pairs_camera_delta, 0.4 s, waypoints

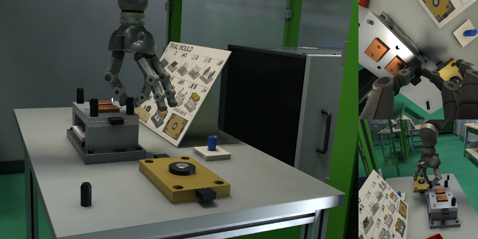R -120 -53 1072, -5 98 22, 92 13 -36, 13, tips 0 -19 175, 30 99 174, 0 17 178, -30 100 174. Camera 340, 5 -97 -22

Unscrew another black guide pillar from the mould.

position x=+0 y=-1 z=+0 rotation rx=+3.1 ry=-50.7 rz=-11.3 grip=-13 thumb thumb_x=+0 thumb_y=+18 thumb_z=-7 index index_x=+0 index_y=-3 index_z=+2 middle middle_x=+0 middle_y=-28 middle_z=-13 ring ring_x=+0 ring_y=-5 ring_z=+3
